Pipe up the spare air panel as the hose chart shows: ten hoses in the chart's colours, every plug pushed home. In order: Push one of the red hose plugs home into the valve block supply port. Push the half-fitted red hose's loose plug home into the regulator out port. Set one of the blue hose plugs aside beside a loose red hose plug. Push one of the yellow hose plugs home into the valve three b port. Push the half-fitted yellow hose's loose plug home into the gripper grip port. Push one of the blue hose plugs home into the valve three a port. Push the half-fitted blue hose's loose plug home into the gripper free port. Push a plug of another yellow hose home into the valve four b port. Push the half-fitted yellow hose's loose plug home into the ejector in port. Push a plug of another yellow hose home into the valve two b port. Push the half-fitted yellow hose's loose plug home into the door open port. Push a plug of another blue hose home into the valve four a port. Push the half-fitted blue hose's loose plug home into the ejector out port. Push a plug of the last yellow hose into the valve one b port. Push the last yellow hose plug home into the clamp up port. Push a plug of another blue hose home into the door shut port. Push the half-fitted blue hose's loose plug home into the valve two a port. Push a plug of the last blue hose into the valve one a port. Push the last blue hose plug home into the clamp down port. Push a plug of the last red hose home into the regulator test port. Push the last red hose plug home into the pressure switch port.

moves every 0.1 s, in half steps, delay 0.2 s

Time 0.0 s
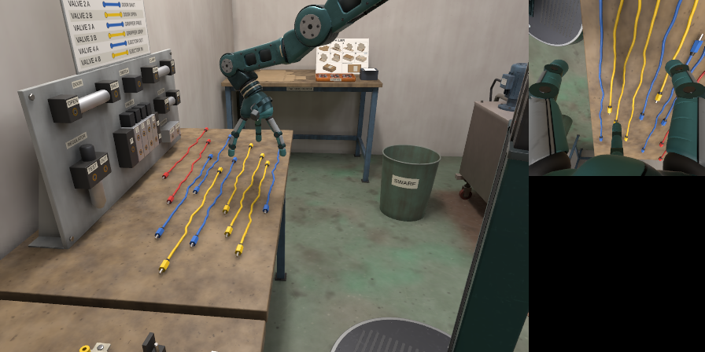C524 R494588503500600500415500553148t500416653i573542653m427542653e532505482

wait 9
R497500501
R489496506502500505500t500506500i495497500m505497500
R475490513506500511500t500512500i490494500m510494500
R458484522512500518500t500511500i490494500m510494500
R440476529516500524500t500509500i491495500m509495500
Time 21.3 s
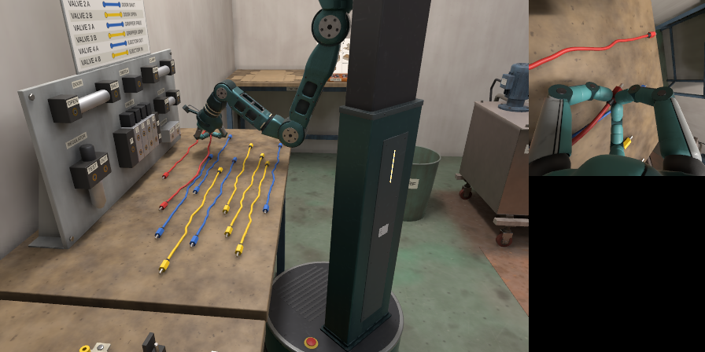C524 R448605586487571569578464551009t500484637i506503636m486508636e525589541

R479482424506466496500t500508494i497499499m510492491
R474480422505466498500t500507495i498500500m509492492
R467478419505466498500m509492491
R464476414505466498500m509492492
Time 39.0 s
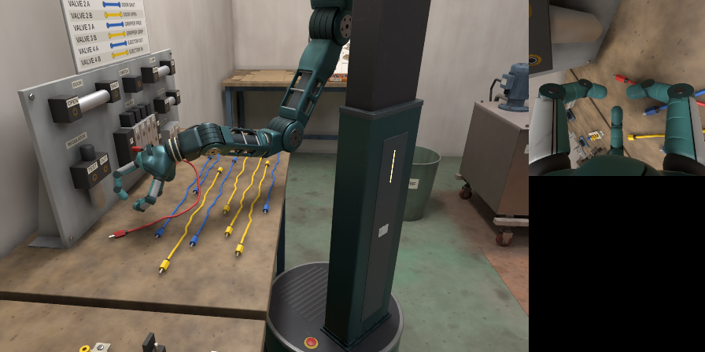C524 R419601440444577468581558497032t500475637i521512636m479512636e514579502

R490514487522484514500
R490518487519488512500
R491520490514490508500
R493518491507494503500
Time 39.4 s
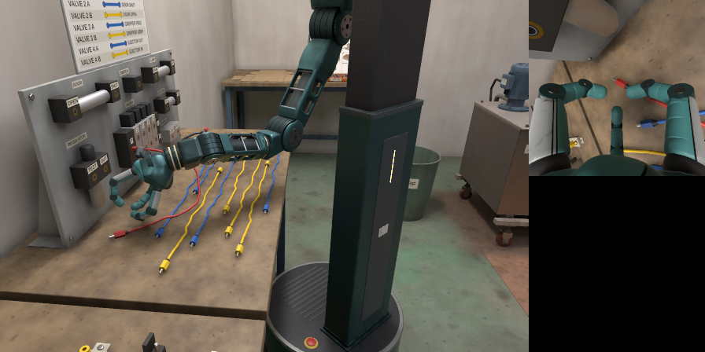C524 R417604438439575476573565519032t500475637i521512636m479512636e513578501

R495516496504496502500
R499510497
hold
hold
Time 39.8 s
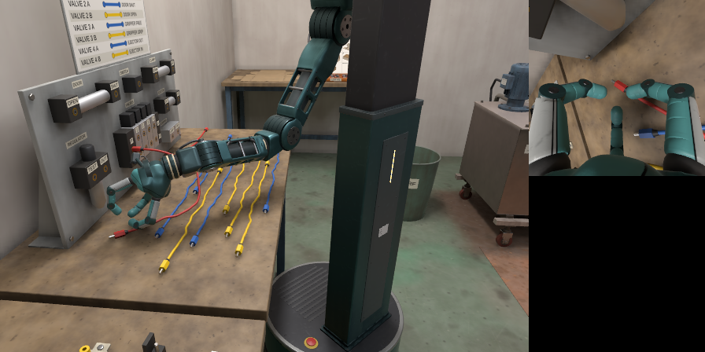C524 R415608436438575477570566526032t500475637i521512636m479512636e512576499

R494506498500492500500
R489514495500484500500
R483522495500480500500
R481528494500478500500
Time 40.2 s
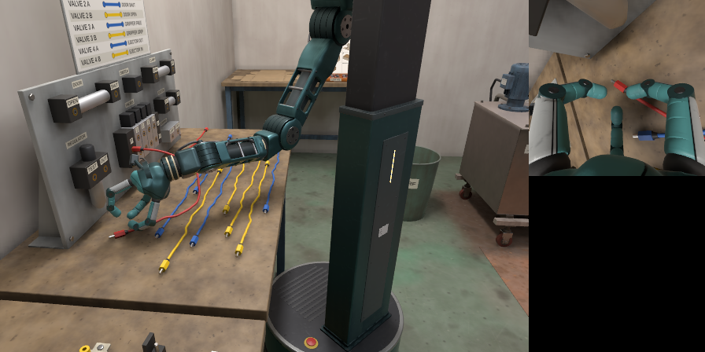C524 R415609436439575475569566529032t500475637i521512636m479512636e511576500

R484526496499482502500
R490524498499490502500
R496518498500496500500
R499510497
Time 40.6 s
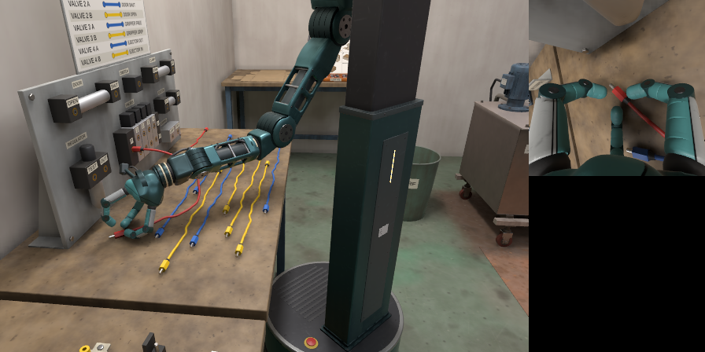C524 R411615434442575467564567538032t500475637i521512636m479512636e508575501

R500510500
hold
hold
R501508503t500504500i498499501m501499501
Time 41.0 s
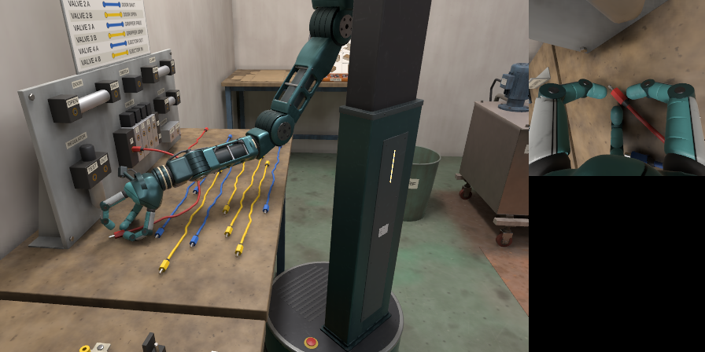C524 R411616434443574466564567539031t500475637i521512636m480512635e506573501

Rt500506500i496498501m503498501
Rt500506500
Rt500504500i496498500m504498501
R502508505500500500500t500503500i496497500m504498501
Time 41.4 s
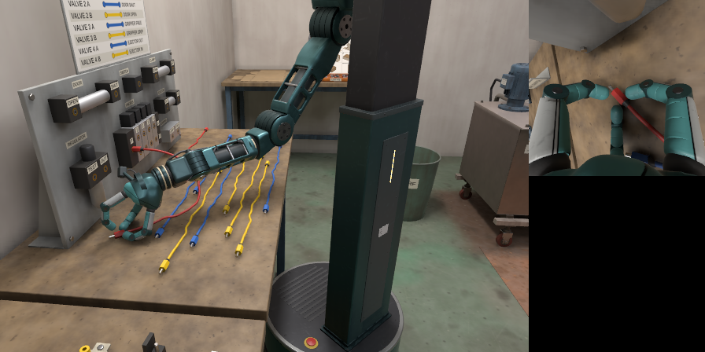C524 R411616434443575466564567539026t500480637i519511637m481511636e506573500

Rt500503500i496497500m504498500
Rt500504500i496498500m504498500
Rt500504500i496497500m504498500
R501506503t500504500i500500499m500500499
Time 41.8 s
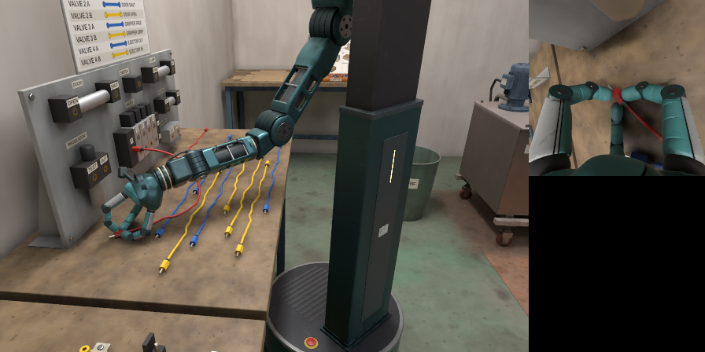C524 R411616434443574465564567539016t500484637i514508637m485508636e506573501

Rt500504500i500500499m500500499
Rt500505500
Rt500505500
Rt500500499
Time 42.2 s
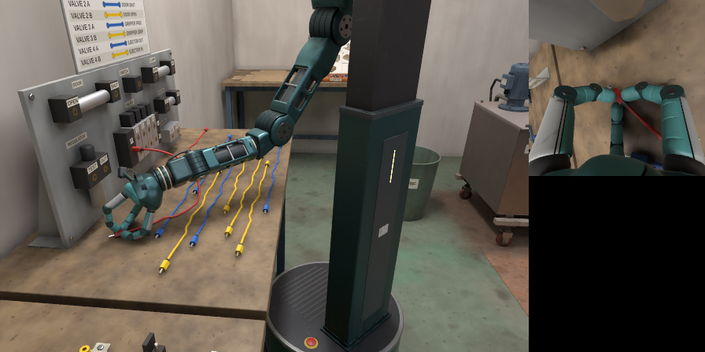C524 R411616434443574465564567539013t500489637i514508637m486508636e506573501

Rt500501498i496497497m504498498
Rt500503496i492496494m507496495
Rt500505496i491495494m509495494
hold
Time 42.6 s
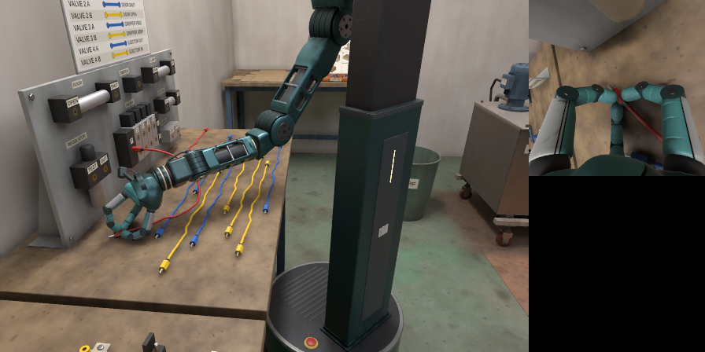C524 R411616434443574465564567539011t500491635i514508636m486508636e506573501

Rt500502499i491495494
Rt500501500
hold
Rt500500501
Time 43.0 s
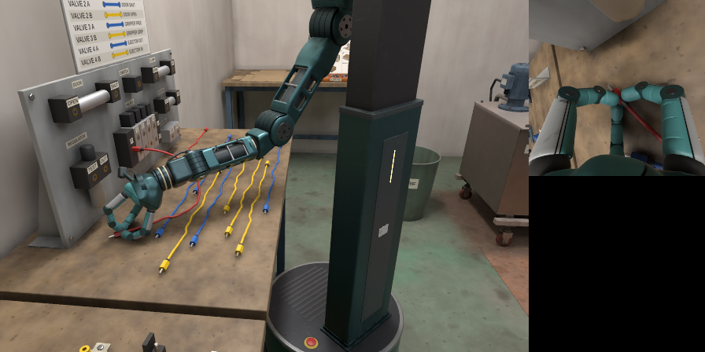C524 R411616434443574465564567539009t500494633i514508636m486508636e506573501

R500496504
R500486504i490495494
R501474503i490495493m510495493
R502470501i490495493m510495493
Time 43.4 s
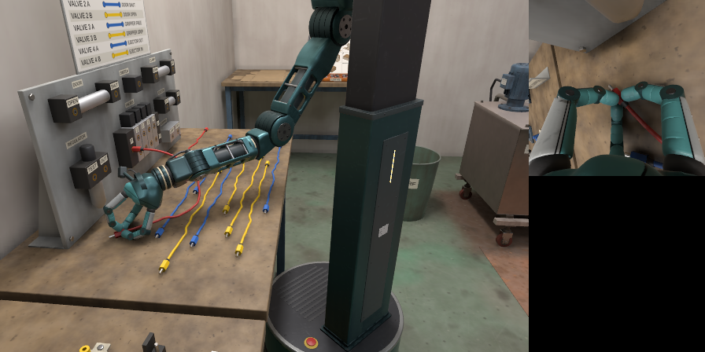C524 R411616434443575466564566539009t500494633i514508636m486508636e506574501

R503470499t500500501i490495493m510495493
R501476498i490495492m510495492
R500486500i490495492m510495492
Ri490496492m510496492
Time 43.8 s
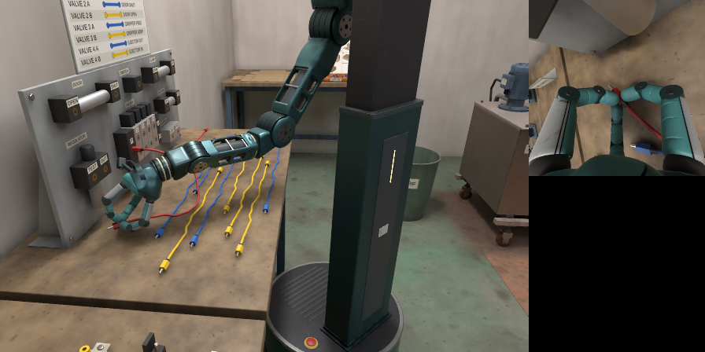C524 R411609434443575466564567539009t500494633i514508637m486508637e507575502

Ri490496492m510496492
Ri490496493m510496493
Rt500500502i490496493m510496493
Ri489496492m510496492
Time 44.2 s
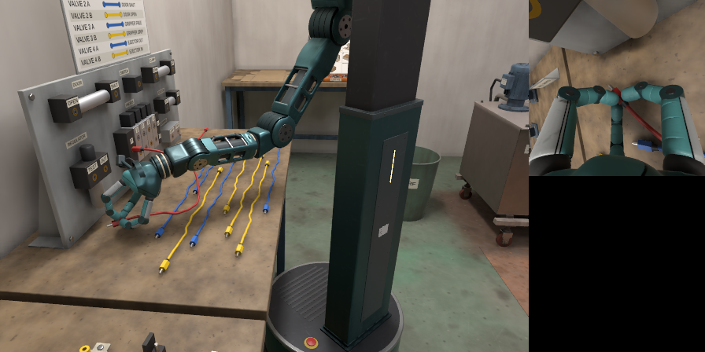C524 R411608434443575466564567539009t500494633i514508637m486508636e507575502

Ri489496492m510496492
Rt500500501i489496492m511496492
Ri489496492m510496492
R500498500t500501499i488495490m512495491
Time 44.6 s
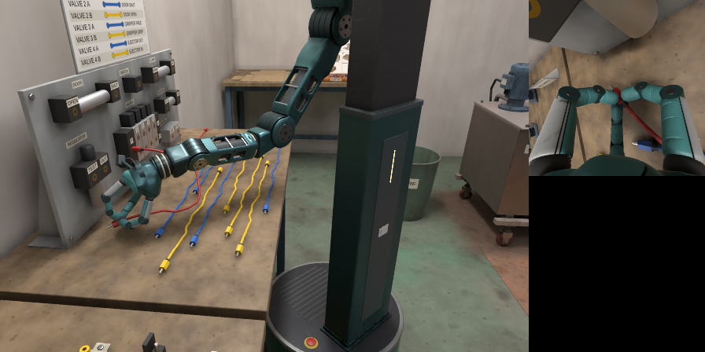C524 R411608434443575466564567539010t500493635i514508637m486508636e507575502

R500492500t500502499i487495490m513495491
R503484503501502498500i487495490m513495491
R508474508499506497500i487495490m513495490
R510468513497510497500i487495490m513495490
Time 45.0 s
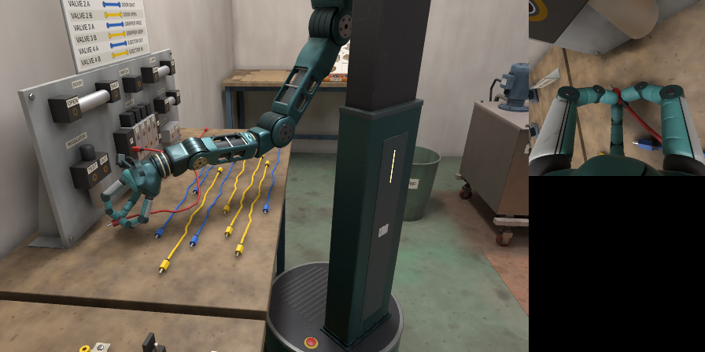C524 R411607434443575466564566539010t500493635i514508637m486508636e507575502

R513466521497516497500i487495490m513495490
R514466528494522498500i487495490m513495490
R512468529494524500500i487495490m513495491
R510470528493526501500i487495490m513495491
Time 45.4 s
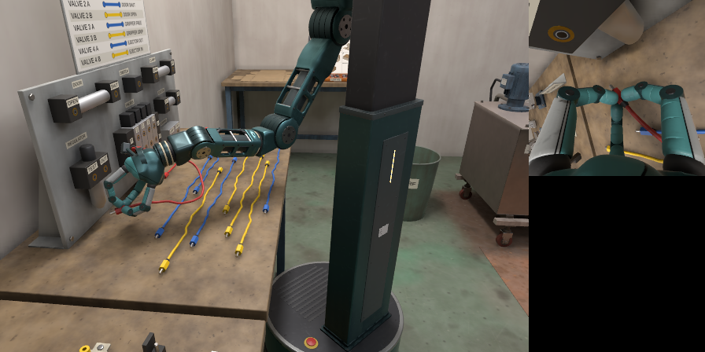C524 R413600438442575470569566531010t500493635i514508637m486508636e509576502

R506468526492526503500i487495490m513495491
R504468526490526504500i487495490m513495490
R503470525489524506500i487495490m513495490
R502472522491524507500i486495490m513495490
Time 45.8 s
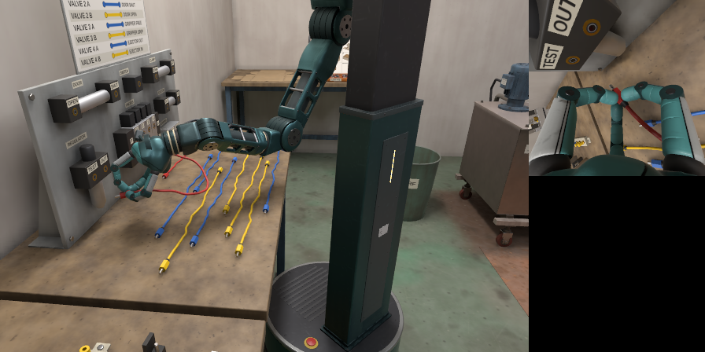C524 R415593444435573477572568513010t500493635i514508637m486508636e513578503

R502472522491526507500i486495490m513495490
R502472520491526507500t500501500i486495490m513495490
R503474519491526507500i486495489m513495490
R500478520491524507500i486495489m513495490
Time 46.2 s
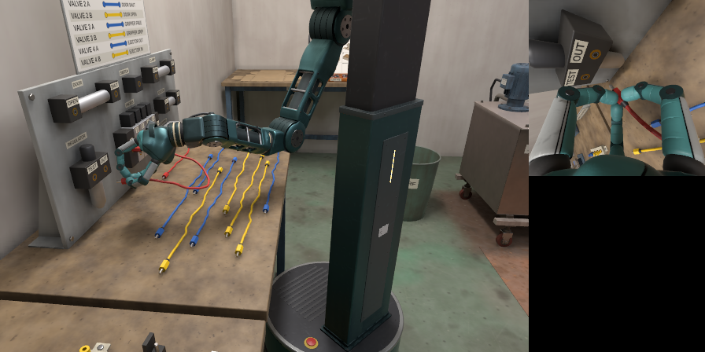C524 R415587450428568484569572493010t500493635i514508637m486508636e515579502

R494484519491522507500i486495489m513495490
R487490516493518506500i486495489m513495490
R480498511494512504500i486495489m513495490
R475504509497508503500i486496489m513495490
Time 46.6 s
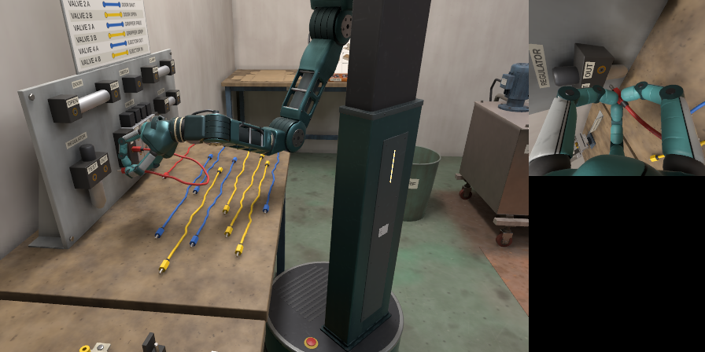C524 R414583454423563492563574476010t500493635i514508637m486508636e515578500

R478506506i486496489m513495490
R485506505i486496489m513495490
Ri486496489m513495490
Rt500501501i486496489m513495490
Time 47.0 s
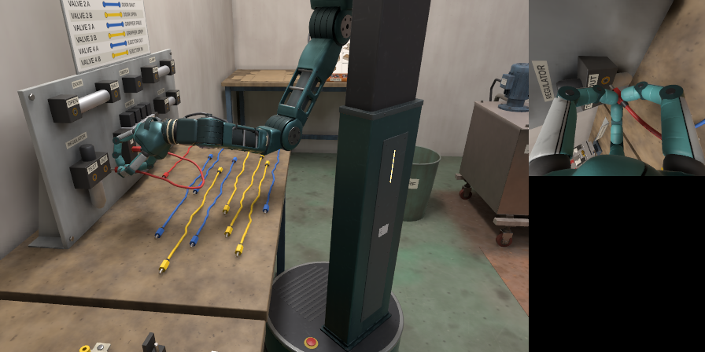C524 R410584456421561494560575472010t500493635i514508637m486508636e512576499

Ri486496489m513496490
Ri486496489m513496490
Ri486496489m513496490
Ri486496489m513496490
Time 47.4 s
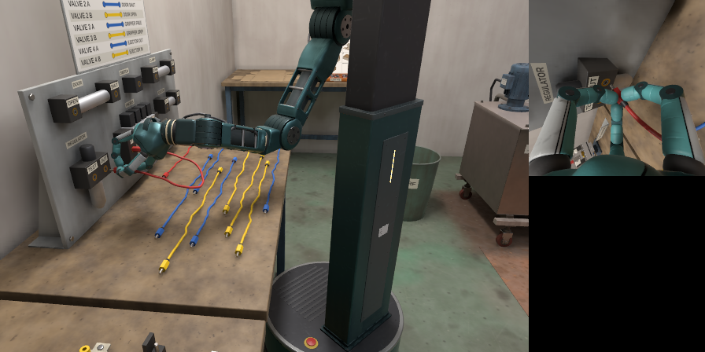C524 R409584456421561494560575472010t500493635i514508637m486508636e512576499

Ri486496489m513496490
Ri486496489m513496490
Ri486496489m513496490
R498494504498500504500i486496489m513496490
R498490506500500506500i486496489m514496490
R495492507i486496489m514496490
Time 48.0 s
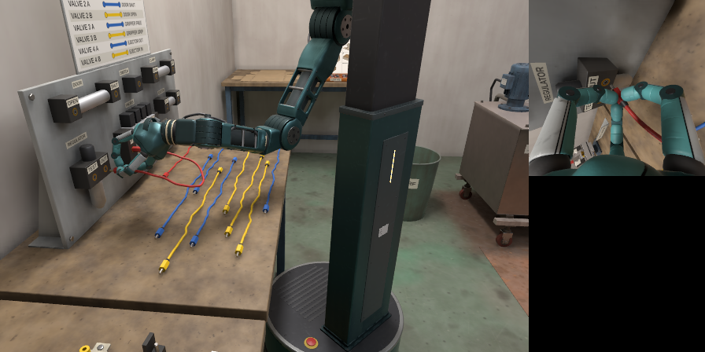C524 R409584456421561494560575472010t500493635i514508637m486508636e512576499

R494496504i486496489m514496490
R494498500i486496489m514496490
R494502498i486496489m514496490
R496502498i486496489m514496490
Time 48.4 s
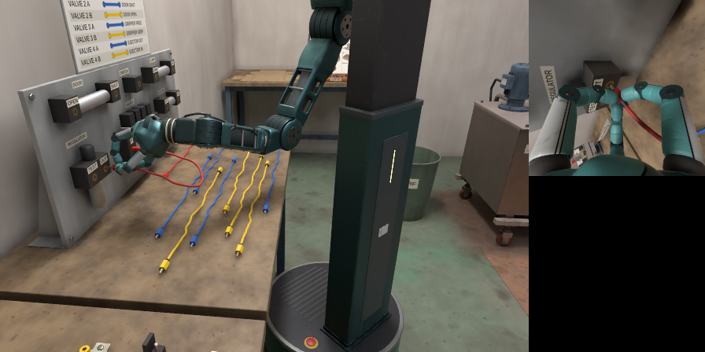C524 R408582457420559494558576472010t500493635i514508637m486508636e512576499

R496502498i486496489m514496490
R497502497i486496489m514496490
R497502497i486496489m514496490
R496502498501500503500t500500501i486496489m514496490
